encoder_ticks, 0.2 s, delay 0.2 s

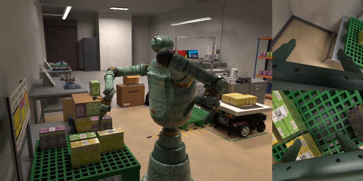R joints 96 15 -109 91 -138 85 73, 538 -55 331, 33 -8 -94, -25 -97 0, 91. L joints 129 26 88 135 55 131 -17, 220 559 514, 74 16 -66, 21 -98 0, 110. Torso joints 321. Base. Camera 794 1276 838, -36 -91 -22, -93 37 0
3146,2218,805,3083,483,3018,2883,91,3521,2344,3044,3585,2674,3539,1850,110,321,0,0,2048

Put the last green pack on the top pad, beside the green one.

3140,2204,806,3069,481,3015,2886,91,3522,2345,3044,3584,2674,3538,1850,110,321,0,0,2048
